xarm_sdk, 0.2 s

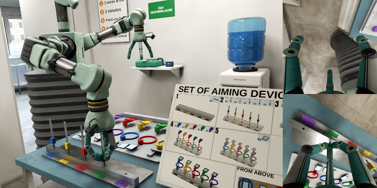R 270 -747 64, 0 1 -100, -76 65 1, 12, tips 0 -13 145, 12 7 146, -13 7 146. L 448 63 307, 0 0 -100, 0 -100 0, 142, tips 0 82 147, 71 -41 147, -71 -41 147. Base. Camera 366 -1468 407, 5 98 -21, 100 -6 -6
right.set_servo_cartesian([270.4, -747.2, 64.4, 179.6, 0.2, -130.8])
right.set_gripper_position(69)
right.move_thumb(0.0, -12.6, 145.5)
right.move_index(12.2, 6.7, 145.8)
right.move_middle(-12.9, 7.3, 145.6)
left.set_servo_cartesian([448.4, 63.1, 307.1, -179.9, 0.1, 0.1])
left.set_gripper_position(850)
left.move_thumb(0.0, 82.0, 146.6)
left.move_index(71.1, -41.0, 146.5)
left.move_middle(-71.1, -41.0, 146.5)
base.move(0.0, 0.0, 0.0)

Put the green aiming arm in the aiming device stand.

right.set_servo_cartesian([270.2, -746.8, 64.0, 179.6, 0.2, -130.8])
right.set_gripper_position(0)
right.move_index(11.2, 6.2, 145.3)
right.move_middle(-11.9, 6.8, 145.1)
left.set_servo_cartesian([448.1, 63.1, 307.2, -179.9, 0.2, 0.0])
